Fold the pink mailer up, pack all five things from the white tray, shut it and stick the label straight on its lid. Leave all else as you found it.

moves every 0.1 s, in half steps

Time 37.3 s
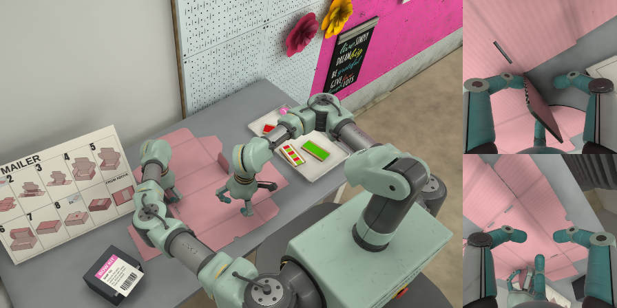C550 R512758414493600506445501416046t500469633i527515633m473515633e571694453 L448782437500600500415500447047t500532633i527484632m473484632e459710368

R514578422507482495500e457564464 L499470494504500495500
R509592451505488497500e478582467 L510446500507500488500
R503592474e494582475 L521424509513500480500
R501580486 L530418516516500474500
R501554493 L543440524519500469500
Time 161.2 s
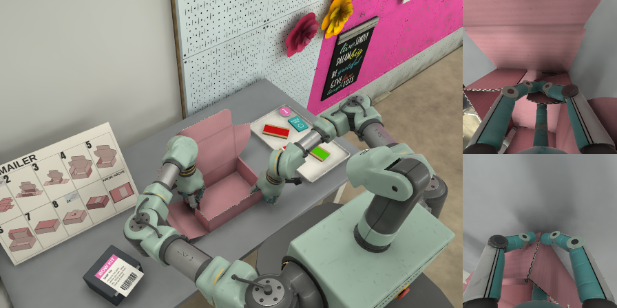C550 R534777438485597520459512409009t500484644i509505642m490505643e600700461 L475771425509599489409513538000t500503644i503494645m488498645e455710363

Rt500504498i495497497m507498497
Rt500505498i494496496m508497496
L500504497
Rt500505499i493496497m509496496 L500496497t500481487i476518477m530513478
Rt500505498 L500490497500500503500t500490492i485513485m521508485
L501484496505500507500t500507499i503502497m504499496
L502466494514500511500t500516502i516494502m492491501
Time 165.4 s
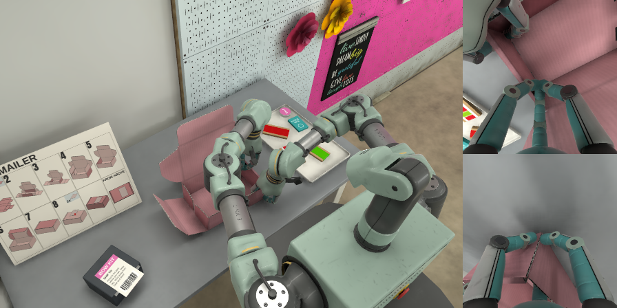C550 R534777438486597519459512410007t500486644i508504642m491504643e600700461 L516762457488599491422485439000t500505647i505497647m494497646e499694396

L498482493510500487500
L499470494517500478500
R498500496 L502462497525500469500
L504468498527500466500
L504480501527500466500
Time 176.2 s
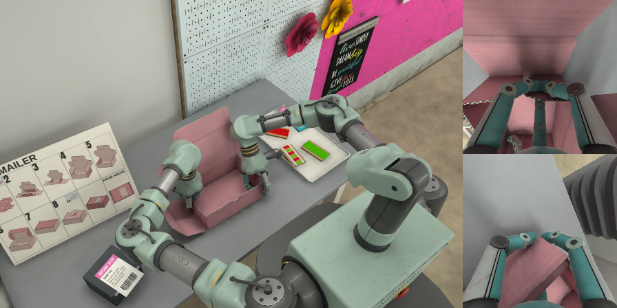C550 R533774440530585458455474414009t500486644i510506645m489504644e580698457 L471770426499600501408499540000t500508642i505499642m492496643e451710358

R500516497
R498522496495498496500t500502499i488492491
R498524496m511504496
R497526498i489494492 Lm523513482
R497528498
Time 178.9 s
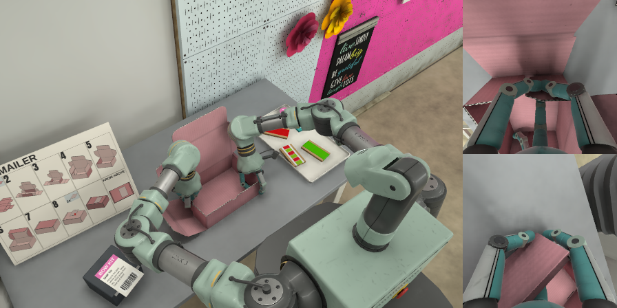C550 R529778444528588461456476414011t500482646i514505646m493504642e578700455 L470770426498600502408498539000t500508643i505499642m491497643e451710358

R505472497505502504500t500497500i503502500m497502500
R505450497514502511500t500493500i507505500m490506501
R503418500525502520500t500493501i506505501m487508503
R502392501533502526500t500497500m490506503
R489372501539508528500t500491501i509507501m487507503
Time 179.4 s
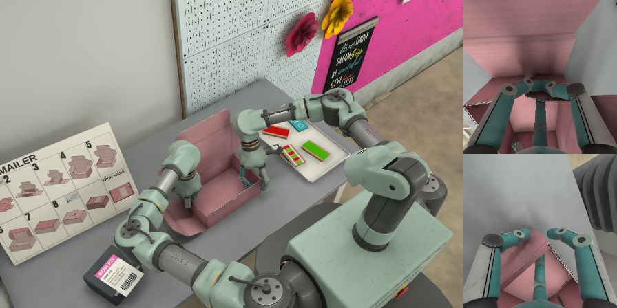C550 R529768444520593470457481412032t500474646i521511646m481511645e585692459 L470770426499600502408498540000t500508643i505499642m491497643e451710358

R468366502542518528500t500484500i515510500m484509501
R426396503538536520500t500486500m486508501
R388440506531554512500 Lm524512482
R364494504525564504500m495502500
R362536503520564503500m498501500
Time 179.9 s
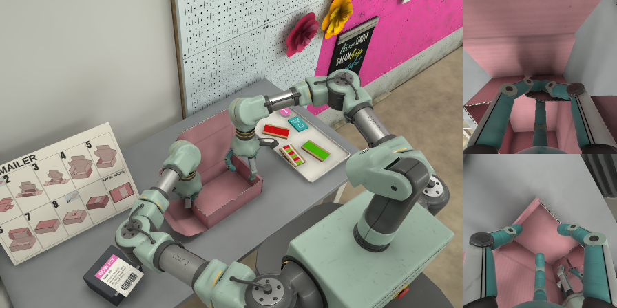C550 R517751446505599491441495420065t500459646i535520646m466520647e580677458 L471770426498600502408498540000t500508643i505499642m491497643e451710358

R401580495513546503500
R449612490508526503500e441570471
R485622490503512502500e471582482
R501612493
R504578498
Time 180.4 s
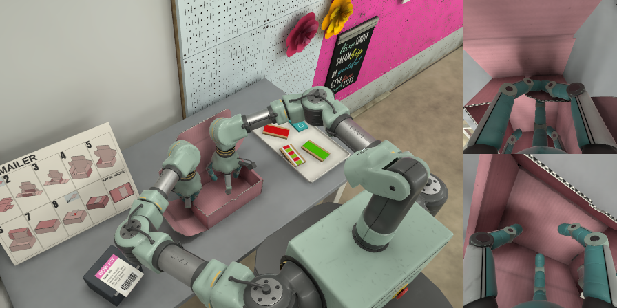C550 R501770445502600497422500437066t500459646i536521646m465520647e567688452 L471770426499600502408498540000t500508643i505499642m492496643e451710358

hold
hold
hold
hold
hold
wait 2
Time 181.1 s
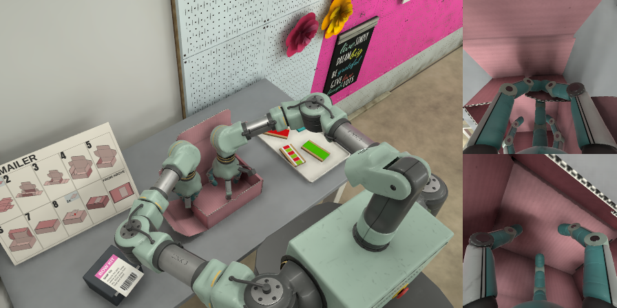C550 R502775445502600497422499437066t500459646i536521646m465520647e567692451 L471770426499600502408498540000t500508643i505499642m492496643e451710358

R504498498
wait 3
R500504497503498502500 Li480510484
R498512496505498504500 Lt500492495i488505491m515507490
R498520496505498504500 L501500496t500508501i505495501m498498500
R498522499 L499494494t500519504i518487505m485490504
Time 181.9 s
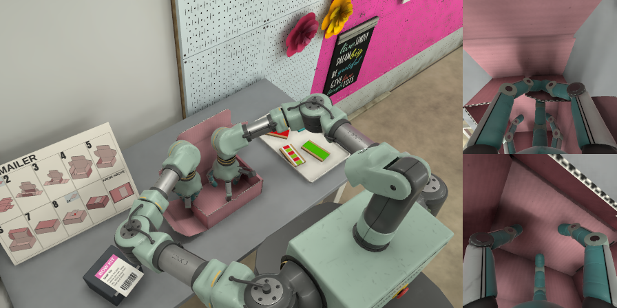C550 R502777445501600499423500436066t500459646i536521646m465520647e567693451 L471770426499600502408498540000t500509643i505499642m491496643e451710357

R500522500 L499474492t500521504i519487505m483489504
R502518501 L499448492t500516503i517489504m485490503
L503414492t500505500i508495501m493496501
R504516501i499500501m498501501 L506388492498498499500t500502500i504497500m497498500
R512516502 L501374470498490499500t500509500i509495500m491495500
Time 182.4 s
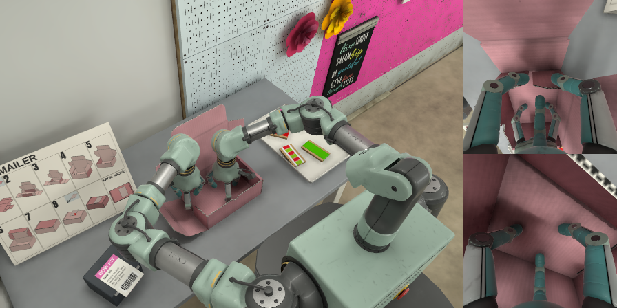C550 R501779445499600500423499436066t500459646i537521646m466520646e567694451 L471760425499600502408498540043t500530646i525485646m474485647e449702357

R520516503t500499501 L492374440498478499500t500511500i510494500m491494500
R538518507501504498500m497501501 L483402397500464497500
R554518510501506498500i499499501 L477438362499450494500
R568518511500508497500i500497501 L476466335498442493500
R572518512500506497500t500496501 L475486326498438493500m499500500
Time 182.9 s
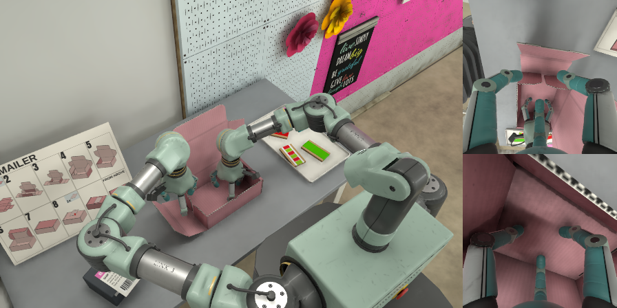C550 R506779446499600500422499438067t500461646i533524646m462524647e572694454 L467742405500600502401500516065t500540646i535480646m466480647e438687340

R565518511500506497500t500495501i502496501m501496501 L479528347498446493500
R552518508i502495502m502495501 L484572379497458495500
Rt500494502i503495502 L491606424498474496500
R523520503t500495501i504494501m503495500 L498614460
Rt500495501m503495500 L502584484498494499500
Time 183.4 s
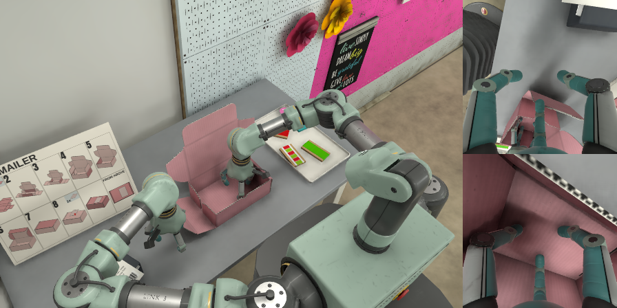C550 R513778447499600500420499440067t500459647i533522647m462521647e578693457 L464755383503600502401503490064t500540646i535480646m465481646e433694318

Ri505495501m503496500 L504548495
Ri505497501
Lm498497500
hold
Ri505499501m501499500 Lm498497501
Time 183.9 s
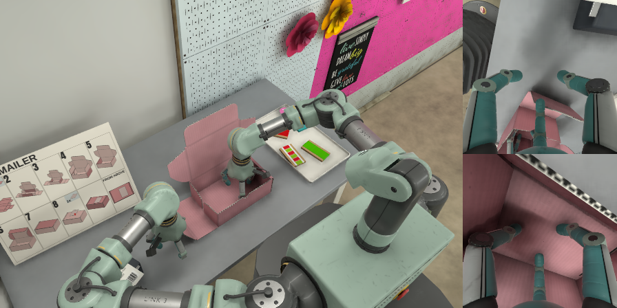C550 R513779447499600500420499440066t500457647i535518646m464519647e578693457 L464761382504600502401504489064t500540646i535480646m466482646e434697318

Rt500498500i505500501 L500500500m497496501
L489500491500494503500e500508487
Rt500499500i505501501 L478502485500490503500
Rm501500501 L476522486
Rt500499501i506501502 L482540491
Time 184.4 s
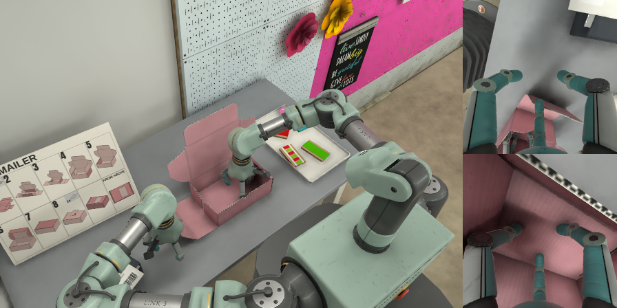C550 R513779447499600500420499440066t500458646i535519646m464520646e578693457 L461762381503600502401503485065t500540646i535480646m465479647e434698315

Ri506501502 L490538497
Rt500499501i506502502 L497524500m497499501
hold
Rm501500500 Lm494498501
hold
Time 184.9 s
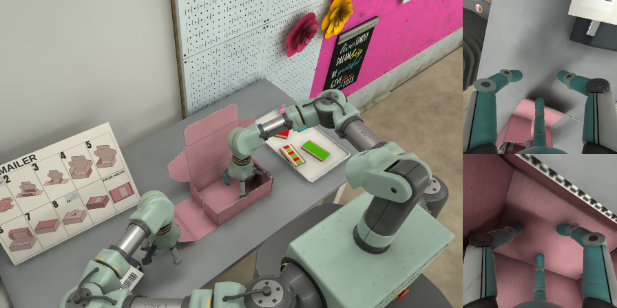C550 R513779447499600500420499440066t500458647i535519646m464520647e579693457 L459767380502600502401503484062t500540646i535480646m468481646e434701313

Ri507503501 Lm492496501
Rt500499500 L500498503
L490484497m491495501
L479468491500504500500m490495501
L474450487m491496501
Rt500499501i507503502 L477442484
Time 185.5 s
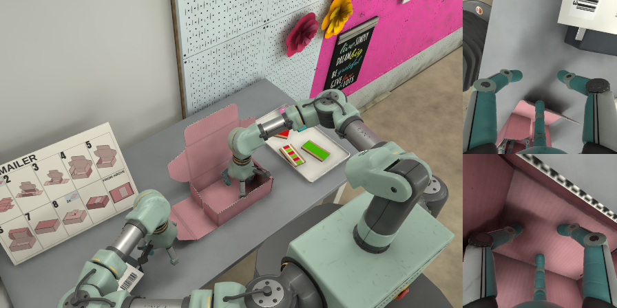C550 R513779448499600500420499440066t500459646i535520646m465521646e579693457 L457764379503600502401503485069t500540646i535480646m460477647e434699311

Ri508503502m500500501 L487454487m503502500
L493472492m505503499
Ri508503502 Lm505503499
Rm500499501
Lm502501500
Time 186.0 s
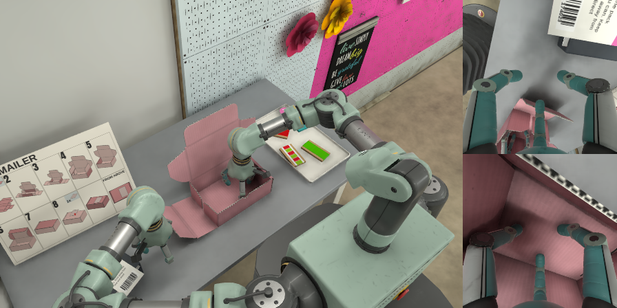C550 R513779448499600500420500440066t500459647i535520646m465521646e578693457 L455758377503600502401503486066t500540646i535480646m464479646e433696309

Ri508504502
hold
Ri509504502
hold
Rt500498500 L500498503
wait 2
Ri509505502
Rm499499501
hold
Ri510505502
L503518505
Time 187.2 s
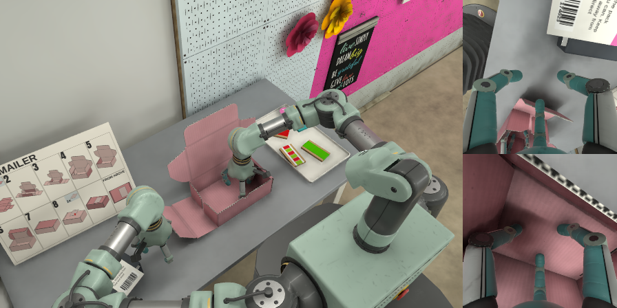C550 R513779448499600500420499440066t500459646i535520646m465521647e579693457 L454758378503600502401503486065t500540646i535480646m465480646e433696309

Ri510506502 L504554511
Rm499499500 L509582515
Rt500499501 L513594513501500498500
Rm498499500 L520572513505498494500
L526538516509500489500
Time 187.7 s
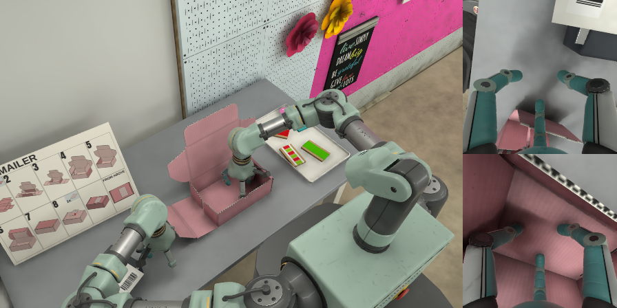C550 R513779448499600500420499440066t500459647i535520646m465521646e579693457 L455770380503600502401504486065t500540646i535480646m465480647e435704311

R508520496i511506502 L532502521514500483500
L536478526520500475500
Rm498499501 L539466531526500467500
L545464536532500459500m500499500
L552466541541500458500
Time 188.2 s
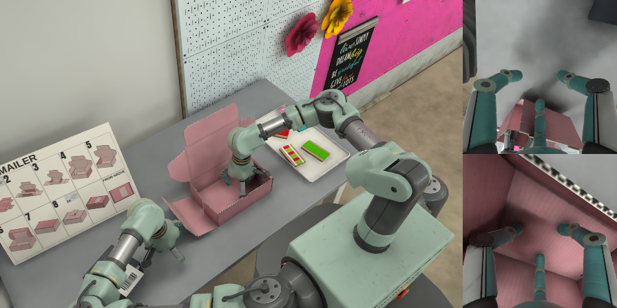C550 R513779448500600500420500440066t500459647i535520646m465521646e578693457 L463770385521596516404524488065t500541646i535480646m465480647e435706308

L558470546551502459500
Rt500498500 L552474541549502467500
Ri512507502 L534482527535502479500
hold
L508494506508500496500
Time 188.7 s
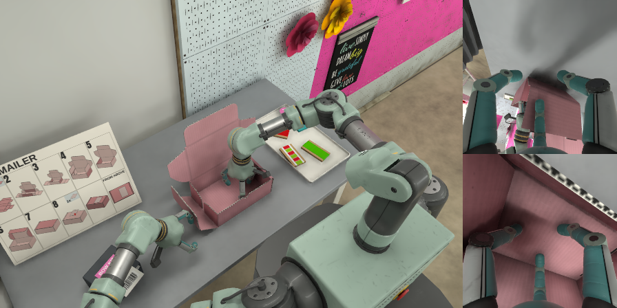C550 R513779448499600500420499440066t500459646i535520646m465521646e578693457 L472765393540583540410544498065t500541646i535480646m465480647e437711300

hold
Lm499500500
hold
L518492512509500495500
Rt500499501i512508502 L548482530528502487500
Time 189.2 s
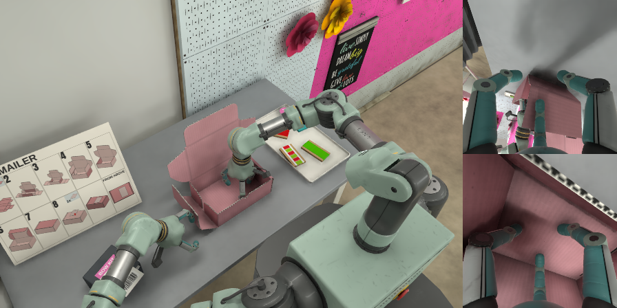C550 R513779448499600500420499440066t500458646i536520646m465520646e579693457 L473764394542580543411546499065t500541646i535480646m465480646e437711300

Rm497500501 L571472549543504478500
L582468555548508472500
L578466557542508472500
L569470555533506475500m500498500
L563476550523504480500
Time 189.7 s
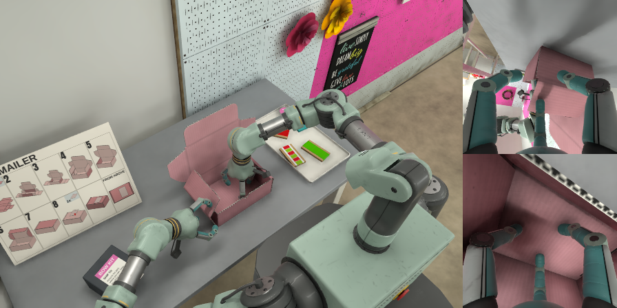C550 R513779448500600500420499440067t500459647i536521647m464521647e578693457 L488758405556558560421558517065t500541646i535480646m465480646e441720300

L559482547514504486500
L556496539507502495500t500508500i507496500m491494500
L546512532496498505500m490493500
L533522526485496516500t500508500m490494500
L516524531473494524500t500504500m497498500
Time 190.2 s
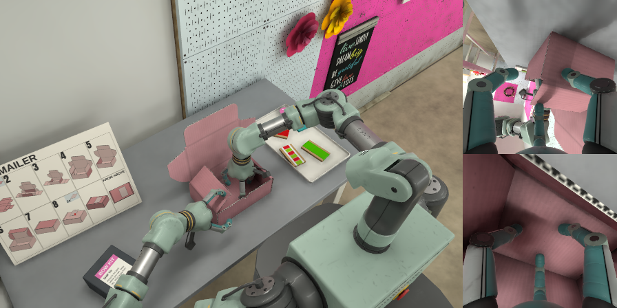C550 R513778448500600500420499440067t500459647i536521647m464521647e578693457 L497759411556558559421558517083t500549646i541476646m456473646e443725308

L501518537464492530500t500496500i495503500m505504500
Rt500498500 L493514541457490532500t500491499i491505499m511507499
L493512541450490534500i491505499
Ri510507502 L497510536444492538500
L500510528440494539500t500497500m503503500
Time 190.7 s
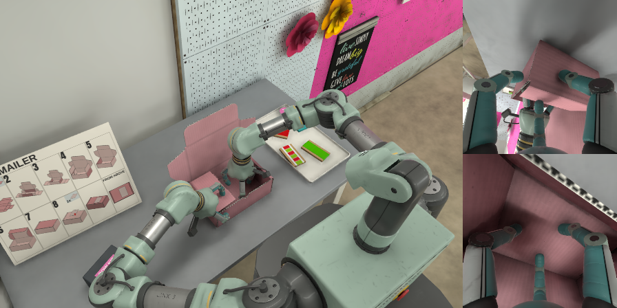C550 R513779448499600499420499440067t500458647i536521647m464520647e579693457 L495763417537584540409542496065t500543645i533481646m466478645e442717329

L505512519442496541500
L505516509445498543500m499502500
L506520502451498545500
L505526494457500545500t500493500i495503499m503503500
Rm496500501 L503530487465500541500m505503500
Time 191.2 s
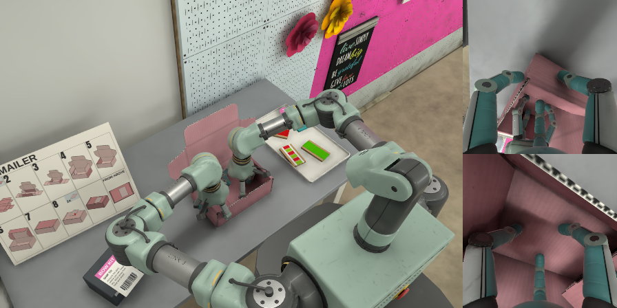C550 R513779448499600499420499440067t500459646i537521647m464520647e578693457 L495767418513599511402515486062t500541646i532481645m465480645e447704354

Rt500499501i509506502 L502532481473500534500
L502532478479500527500t500495500i496503500m506503500
L503528477483500522500
Rm496500501 L503524477485500519500
L499518482482500501500
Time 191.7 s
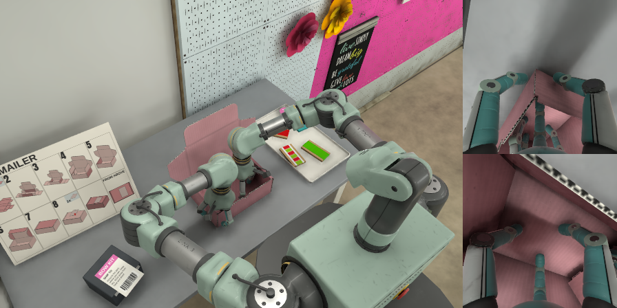C550 R513778448499600500420499440067t500459647i536522647m464521647e578693457 L495773414494600496401494485050t500533646i527485645m470483646e453701365

Rt500498500 L493514487475498470500
L488512493464498449500
Ri509505501 L486510499455496441500m503502499
L490508503451498446500t500496500i496502500m507505499
Ri508505501 L495506503452498454500
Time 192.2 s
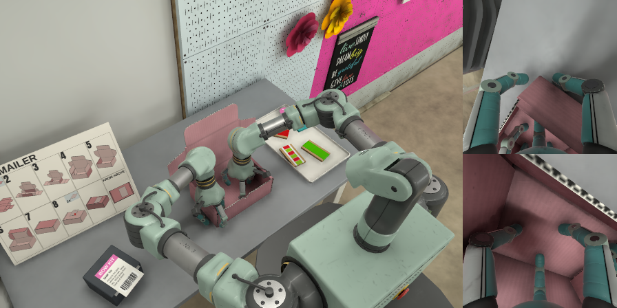C550 R513779448499600499420499440067t500459647i537521647m464521647e578693457 L494775412523592469403518482046t500531646i525486645m471482646e455704365

L498504503463500466500t500496499i496502499
L500502500476500478500t500497499i497502499m507505498
Lt500494499i494503499m510507498
Ri508504501 Lt500494499i494504498m510508497
Ri508504502 Lt500494499i493504498m511508497
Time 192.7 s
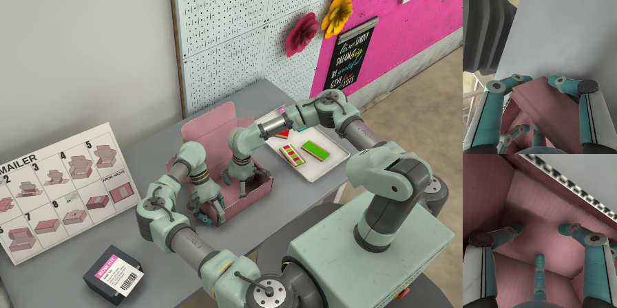C550 R513779448499600500420499440067t500459646i536521646m464521647e578693457 L495775412534584458406527479034t500524644i519489644m475484645e460706371

Lt500494499i492504498m512509496
Lt500494498i491505496m513510495
Ri507504502 Lt500495498i490505496m514510495
Lt500495498i489506495m513509494
L497502498t500494498i488507494m513509494
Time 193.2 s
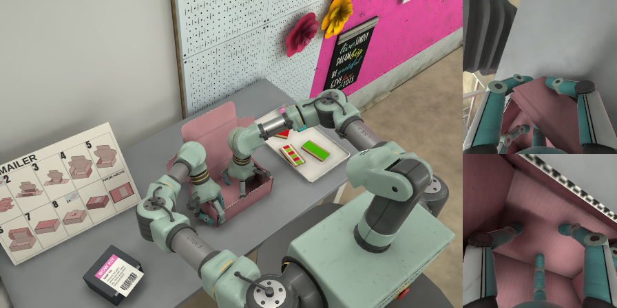C550 R513779447499600500420499440067t500459646i536521646m464520647e578693457 L495775412534584458406527479026t500519643i517490644m480486645e461706371

Ri507503502 Li488507494m513510494
L495504496500498497500t500493497i487508493m514510493
Rm496501501 L495506493503498492500t500493497i486508493m515511493
L493508492506496489500t500492496i485509492m515511492
L492514491506496489500t500494497i487508493m513509493
